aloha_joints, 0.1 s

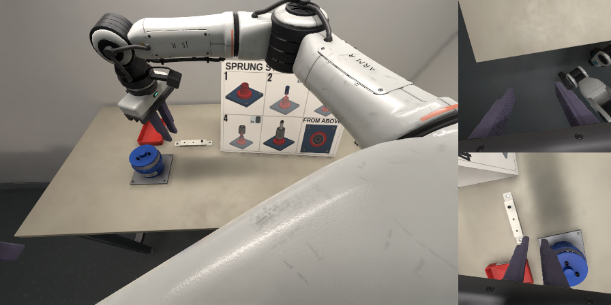R joints 96 13 -94 76 -89 92 24, 526 -54 125, 7 -8 -99, -63 77 -11, 22. L joints 116 70 -104 123 -77 94 24, 362 300 173, 0 0 -100, -48 -88 0, 75. Torso joints 379. Base. Head -30 53. Camera 134 -37 489, 52 -30 -80, -50 -86 0
[2.028, 1.215, -1.811, 2.142, -1.336, 1.647, 0.414, 0.58, 1.677, 0.225, -1.636, 1.328, -1.556, 1.600, 0.414, 0.17, 0.379, 0.000, 0.000, 0.000, -0.527, 0.926]

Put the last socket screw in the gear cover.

[2.029, 1.215, -1.811, 2.143, -1.337, 1.648, 0.415, 0.58, 1.662, 0.280, -1.660, 1.357, -1.589, 1.589, -0.010, 0.17, 0.379, 0.000, 0.000, 0.000, -0.526, 0.925]
